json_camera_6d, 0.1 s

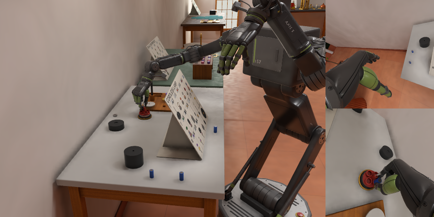R -108 -11 1685, 4 91 40, -65 33 -68, 4, tips 15 34 124, 16 60 126, 7 44 67, -10 41 60, -22 40 54. L 226 -132 976, 4 92 40, 82 -25 51, 96, tips 15 12 123, 21 -106 124, 4 -106 125, -13 -107 122, -28 -104 102. Base. Camera 708, -3 -92 -40
{"right": {"position": [-0.108, -0.011, 1.685], "rotation": [0.759, 0.234, -0.608, -0.650, 0.329, -0.685], "gripper": 0.004, "thumb": [0.015, 0.034, 0.124], "index": [0.016, 0.060, 0.126], "middle": [0.007, 0.044, 0.067], "ring": [-0.010, 0.041, 0.060], "little": [-0.022, 0.040, 0.054]}, "left": {"position": [0.226, -0.132, 0.976], "rotation": [-0.573, -0.306, 0.761, 0.819, -0.254, 0.514], "gripper": 0.096, "thumb": [0.015, 0.012, 0.123], "index": [0.021, -0.106, 0.124], "middle": [0.004, -0.106, 0.125], "ring": [-0.013, -0.107, 0.122], "little": [-0.028, -0.104, 0.102]}, "base": [0.000, 0.000, 0.000]}

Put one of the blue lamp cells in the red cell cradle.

{"right": {"position": [-0.108, -0.011, 1.685], "rotation": [0.759, 0.234, -0.608, -0.650, 0.329, -0.685], "gripper": 0.000, "thumb": [0.015, 0.036, 0.124], "index": [0.016, 0.057, 0.126], "middle": [0.006, 0.044, 0.068], "ring": [-0.010, 0.041, 0.060], "little": [-0.021, 0.040, 0.054]}, "left": {"position": [0.226, -0.132, 0.976], "rotation": [-0.573, -0.307, 0.760, 0.819, -0.253, 0.515], "gripper": 0.096, "thumb": [0.015, 0.012, 0.123], "index": [0.021, -0.106, 0.124], "middle": [0.004, -0.106, 0.125], "ring": [-0.013, -0.107, 0.122], "little": [-0.028, -0.104, 0.102]}, "base": [0.000, 0.000, 0.000]}
